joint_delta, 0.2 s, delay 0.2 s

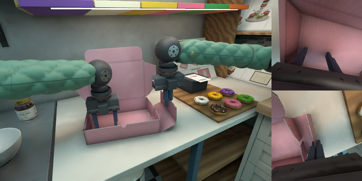R joints 82 52 -77 126 -90 102 -85, 608 -194 71, -3 -5 -100, -36 -93 5, 2. L joints 98 34 -102 112 93 -80 56, 692 40 15, 0 0 -100, -35 -94 0, 59. Torso joints 563. Base. Camera 246 169 354, 78 -47 -40, -53 -85 -4

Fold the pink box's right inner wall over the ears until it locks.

R513483493493502518511498 L492499494499491507501500 T501 B500500500
